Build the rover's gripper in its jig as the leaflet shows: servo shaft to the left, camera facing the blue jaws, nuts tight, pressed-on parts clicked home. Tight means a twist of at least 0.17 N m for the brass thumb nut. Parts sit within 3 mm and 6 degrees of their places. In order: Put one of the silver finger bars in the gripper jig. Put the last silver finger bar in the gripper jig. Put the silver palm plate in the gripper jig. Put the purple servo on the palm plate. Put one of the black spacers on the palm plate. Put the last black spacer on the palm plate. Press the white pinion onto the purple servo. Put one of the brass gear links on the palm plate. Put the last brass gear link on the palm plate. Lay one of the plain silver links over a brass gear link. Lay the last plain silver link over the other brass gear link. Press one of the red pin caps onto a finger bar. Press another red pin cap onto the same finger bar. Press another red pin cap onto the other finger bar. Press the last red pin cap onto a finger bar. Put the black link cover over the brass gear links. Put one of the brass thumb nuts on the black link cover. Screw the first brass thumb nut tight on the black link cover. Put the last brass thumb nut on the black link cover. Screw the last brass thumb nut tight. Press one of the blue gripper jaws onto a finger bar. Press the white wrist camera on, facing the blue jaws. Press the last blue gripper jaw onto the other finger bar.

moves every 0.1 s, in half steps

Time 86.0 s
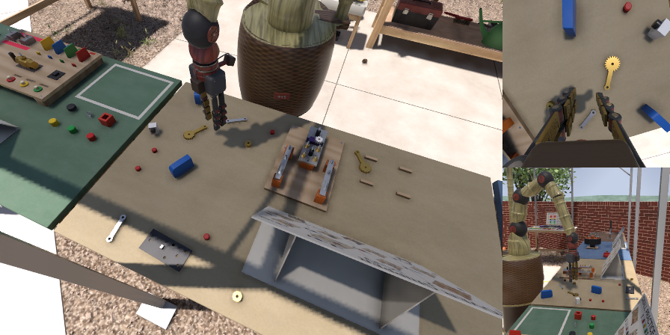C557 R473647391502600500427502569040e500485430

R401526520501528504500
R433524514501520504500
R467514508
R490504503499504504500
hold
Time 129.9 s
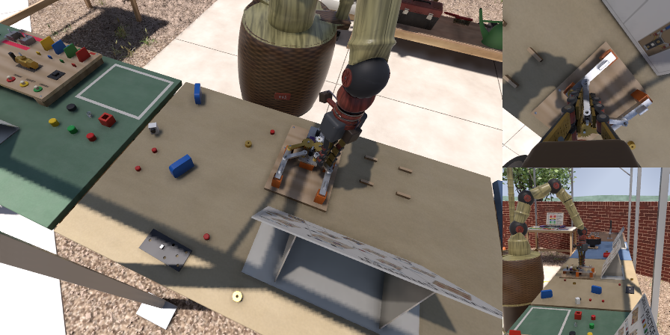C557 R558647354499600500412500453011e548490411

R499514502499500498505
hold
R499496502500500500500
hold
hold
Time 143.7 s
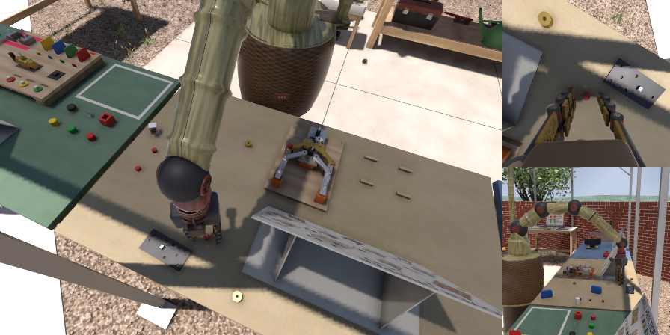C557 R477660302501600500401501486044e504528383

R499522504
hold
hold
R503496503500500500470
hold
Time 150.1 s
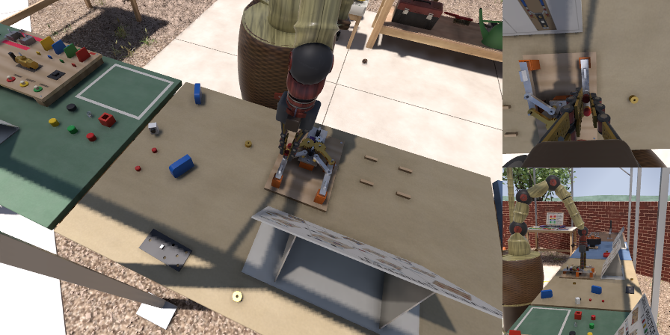C557 R531643359500600500407500537014e534486415

R498502501
R498506501
R497508503
hold
R499500502
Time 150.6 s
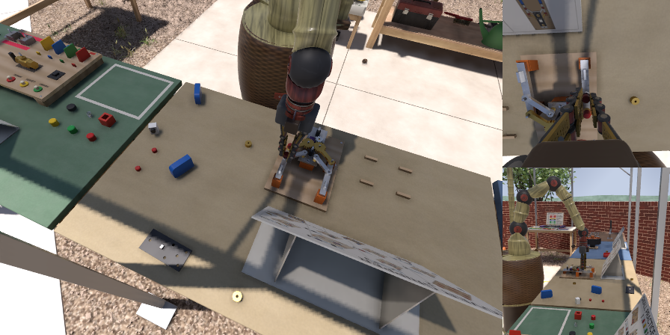C557 R531645359500600501407500537014e534487414

hold
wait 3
R497498503
R494498502
hold
hold
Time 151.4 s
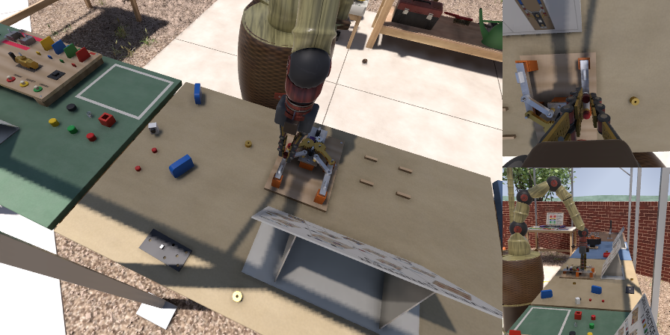C557 R531645359500600500407500537014e533487414

hold
R499502502
R499506502
R499510502
R497508503
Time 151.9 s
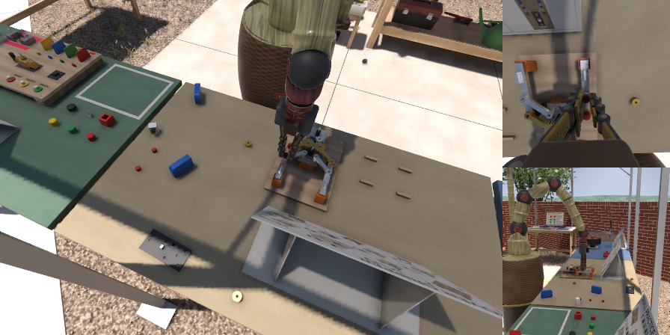C557 R531646359500600500407500537013e533487413

R497512503
R497512503
hold
hold
R497506503
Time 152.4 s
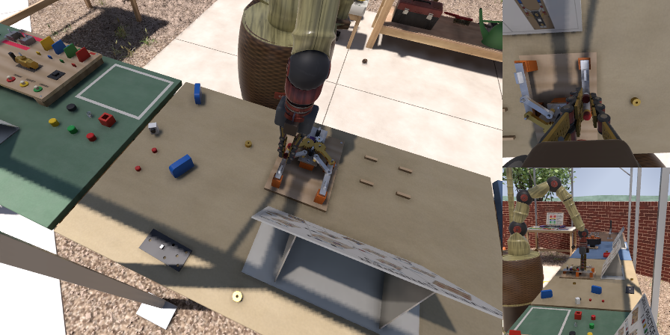C557 R531646359500600500407500537013e533488413

R497498503
R497492503
R497488503498500501500
R497486503
hold
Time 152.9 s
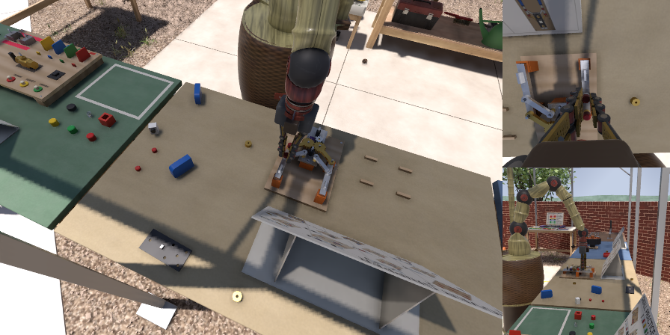C557 R531645358500600500407500537014e533487414

hold
hold
R499500502
R499504502502500499510
R499504502500500500507
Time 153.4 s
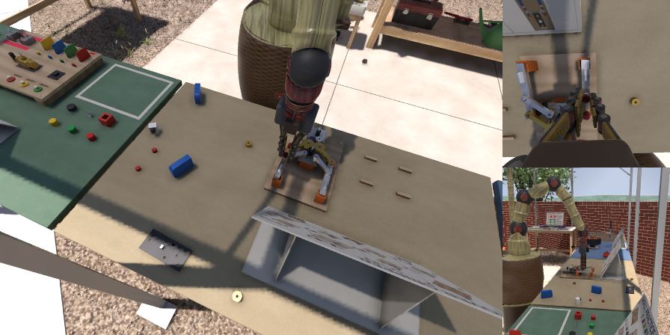C557 R531646359500600500407500537014e533487414

hold
hold
hold
hold
hold
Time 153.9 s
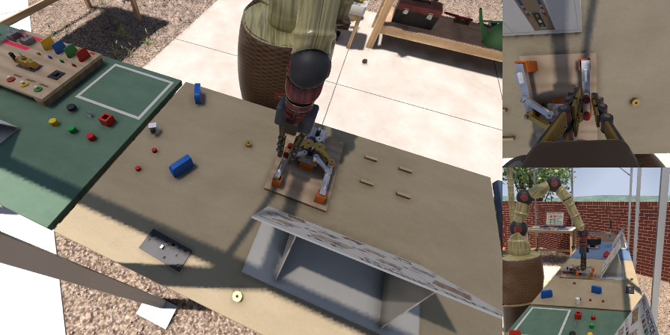C557 R531646358500600500407500537021e533487414

hold
R497476505
R493458504
R474460504500498500500
R450480507500494500523
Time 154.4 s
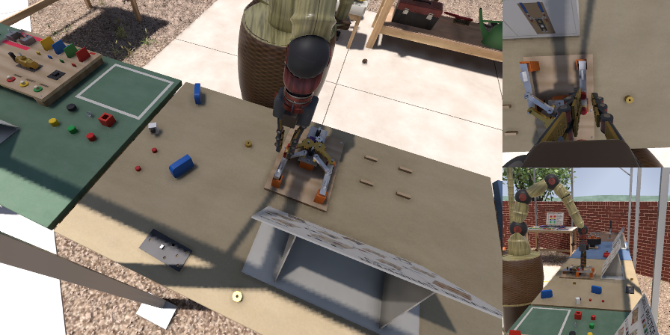C557 R529641359500600499407500537021e533484418

R417496511502488499500
R391502512500484500500
R373506516500484500500
R367510518501482502500
R367510518501480502500
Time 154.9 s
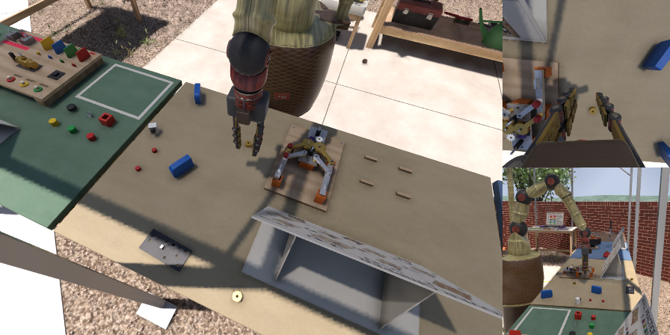C557 R499642362501600500403501523043e519485418

R367510517501480502500
R367512518499480502500
R367512516499478502500
R368512513501478504500
R367512511501478504500
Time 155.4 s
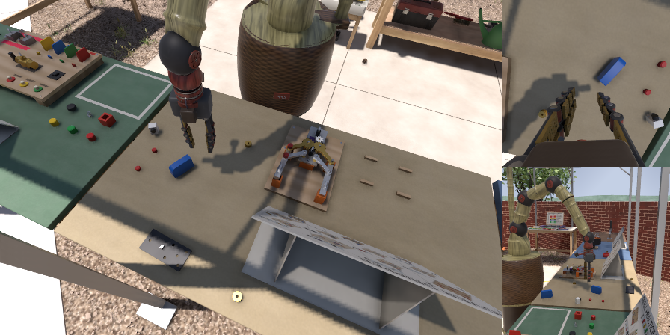C557 R466646365501600500400501505044e500491418

R369512511499480504500
R370512513499482502500
R374514513499484502500
R382514511501484504500
R409516509501486504500
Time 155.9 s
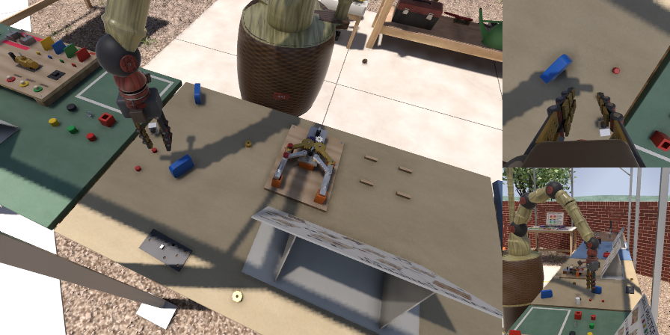C557 R434650368501600500401501489044e482501418

R437514505499490504500
R470510505
hold
R502496501
hold
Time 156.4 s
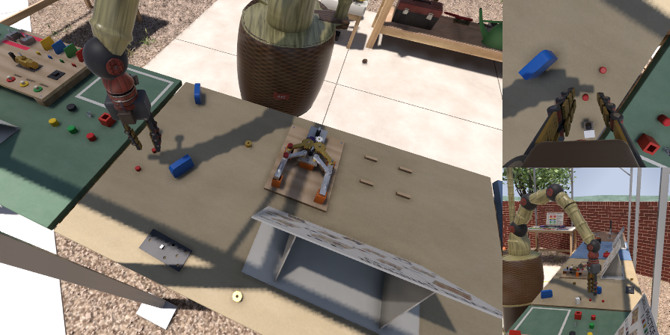C557 R428652368500600500401500486044e477504418

hold
hold
hold
R504496501
hold
hold
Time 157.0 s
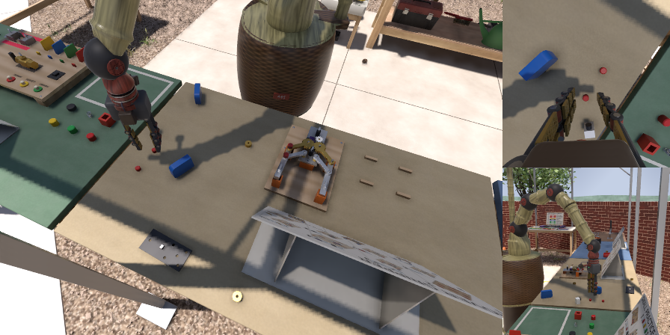C557 R428652368500600500401500486044e477504418

hold
R501522516500500500486
R499546532
R499556530
R498540513
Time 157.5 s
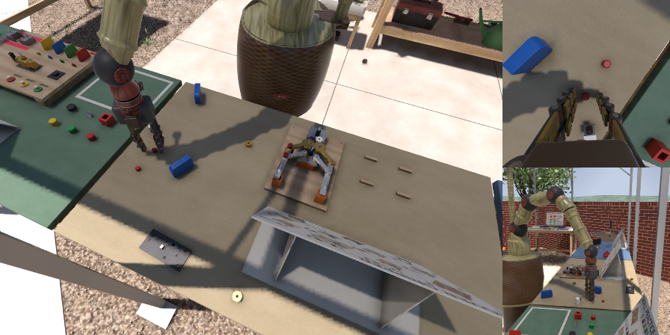C557 R427661372500600500401500486037e474508418

R501520504
R503504503
R502496501
R503496503500500500470
hold
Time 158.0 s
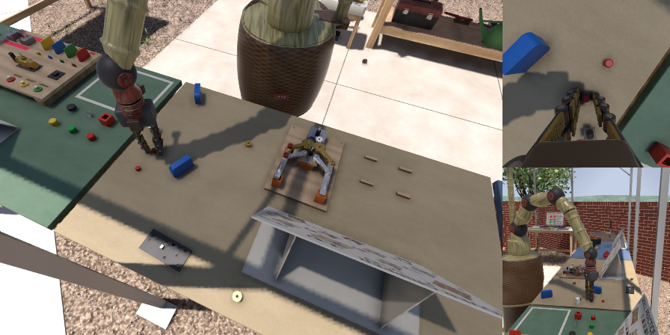C557 R427663372500600500401500486023e474510417

hold
hold
hold
hold
hold
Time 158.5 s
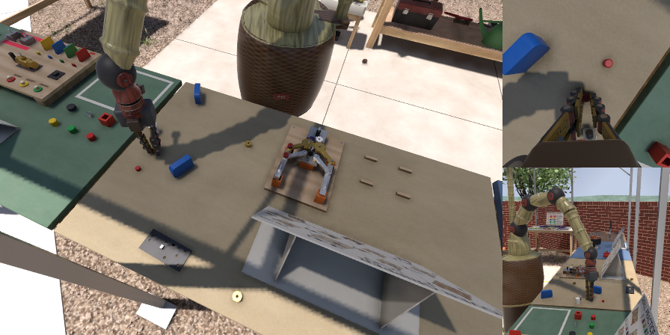C557 R427663372500600500401500486013e473510417

hold
hold
hold
R502468501
R502444501
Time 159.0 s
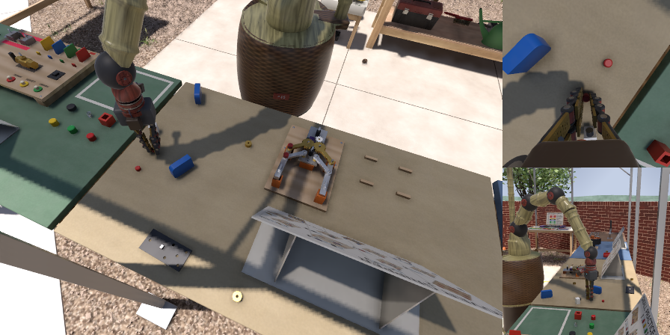C557 R427662372500600500401500486013e474509418

R510436499
R529454499
R560466490
R593472482
R621476478
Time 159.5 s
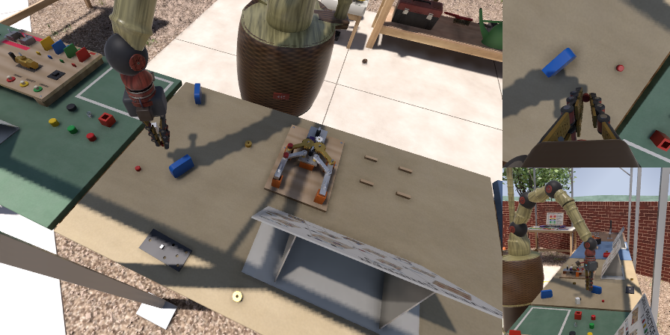C557 R441650370499600500401499486013e483499419

R635476476
R639476476
R639478474
R639480474
R639482474
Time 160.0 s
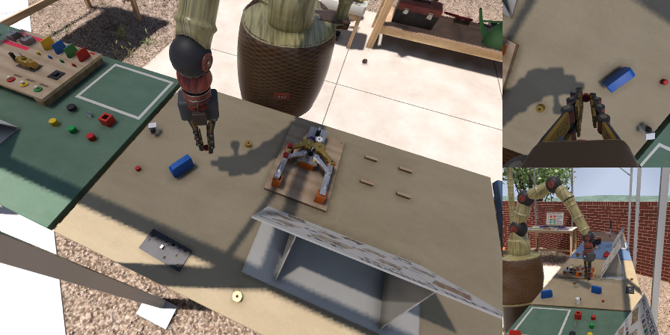C557 R476645363499600500401499486013e503491417

R639482474
R639482474
R641482476
R641482476
R640484474
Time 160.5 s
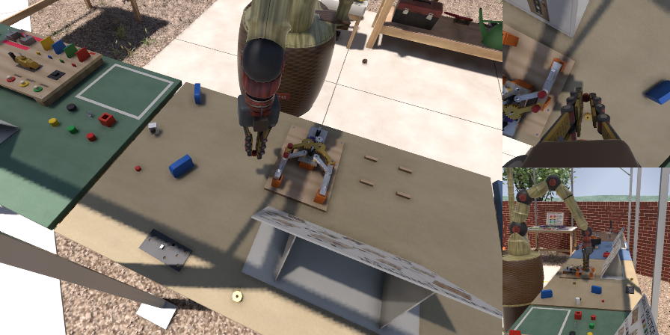C557 R511641356498600500401499486013e522486416

R638484472
R639486474
R639486474
R637488475
R632490474
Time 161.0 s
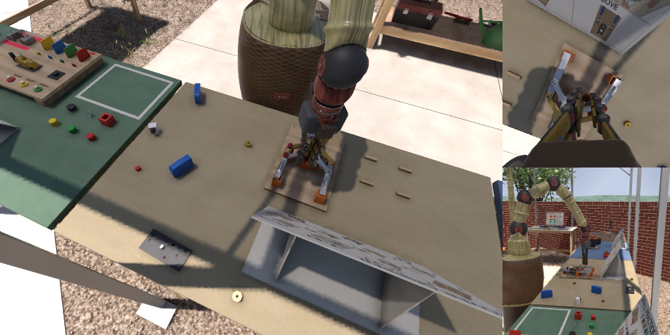C557 R546639350498600500401498486013e540486414

R613494478
R585500483
R548510492
R520514496499500496500
R502514499
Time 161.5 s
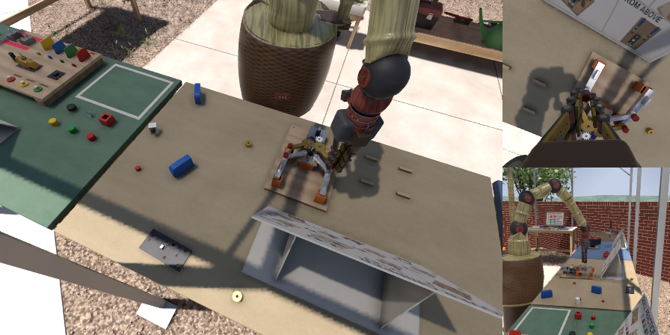C557 R562641347500600500401500486013e549489411

R498508501
R499504502
R501502502
hold
hold
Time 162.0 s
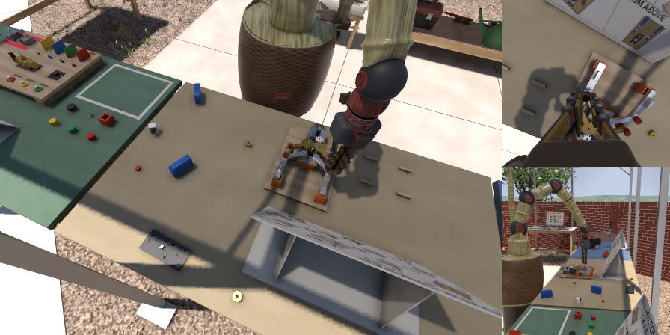C557 R562643346500600500401500486013e550490410

hold
hold
hold
R497496503
R495496504
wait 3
R498500501
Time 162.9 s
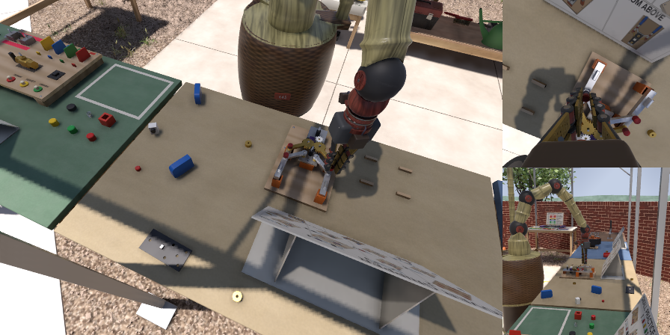C557 R561642347500600500401500486013e549490410

R496504501
R496506501
R499506502
R499506502
R499508502
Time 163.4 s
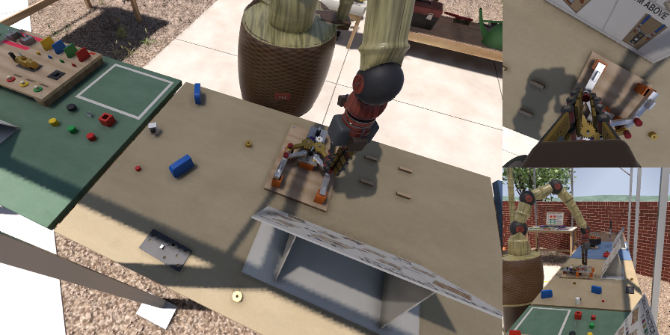C557 R561645346500600500401500486013e550491409

hold
hold
hold
hold
R497502503
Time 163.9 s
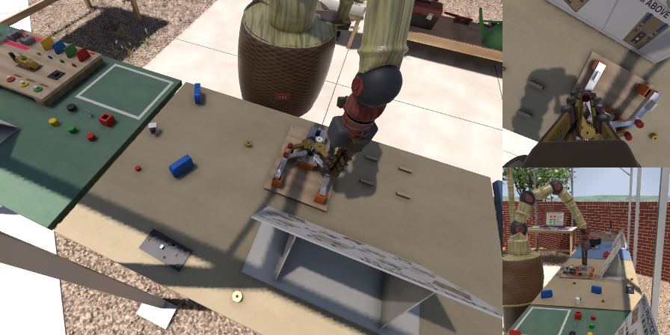C557 R561645346500600500401500486013e550492408

R499508502
R499510502
R499510502
R499512502
R499514502
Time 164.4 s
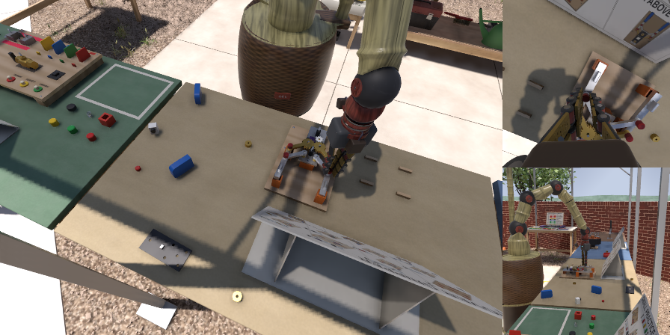C557 R561646346500600500401500486013e550492407

hold
hold
R497506503
R497500503
R497494503
R499490502
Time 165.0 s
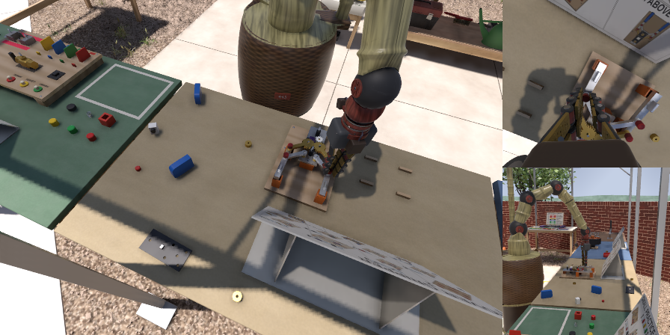C557 R561646346500600500401500486013e550492408

hold
hold
hold
hold
R497498503
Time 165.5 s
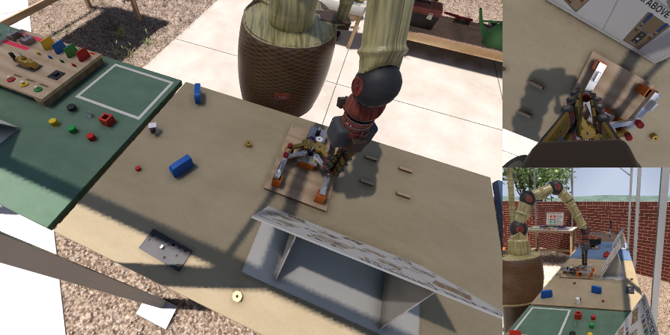C557 R561646346500600500401500486013e550492408

R497502503500500500510
R499502502500500500507
hold
hold
hold
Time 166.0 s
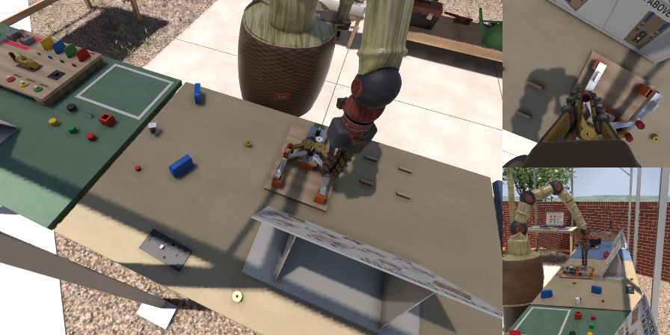C557 R561646347500600500401500486015e550492408

hold
hold
hold
R497476503
R489460504500500500524
R465458502
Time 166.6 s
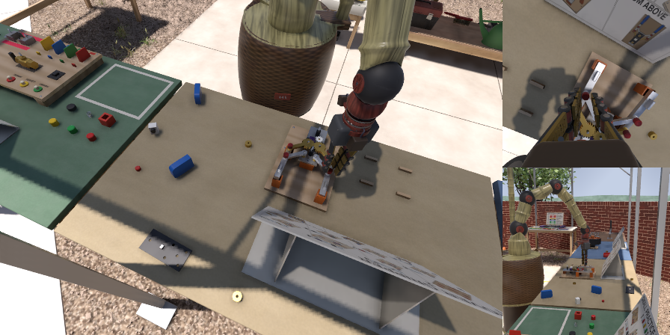C557 R561643346500600500401500486020e549490410

R434476503
R398488502
R371494504
R358496506
R356498506
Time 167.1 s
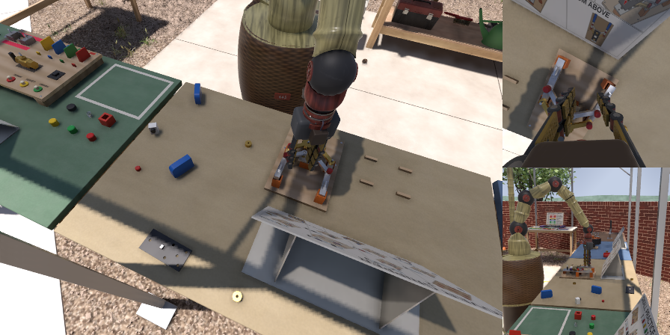C557 R535640347501600500401501486044e536487412

R358500506
R358504506
R358506506
R356508508
R358508506
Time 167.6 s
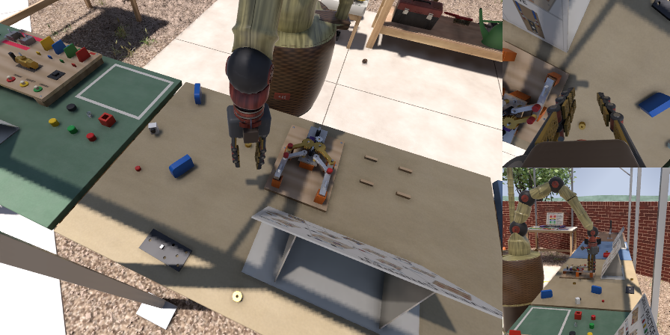C557 R499641348501600500401501486044e517490411

R358510506
R358510506
R358510506
R358510506
R359512505
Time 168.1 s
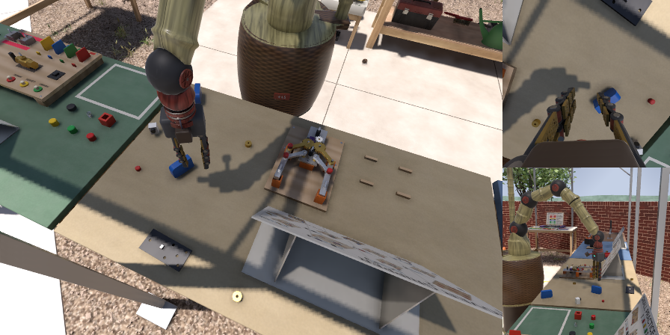C557 R467644349502600500401502486044e497497410

R359512505
R361514505
R366516505
R374518505
R399518506
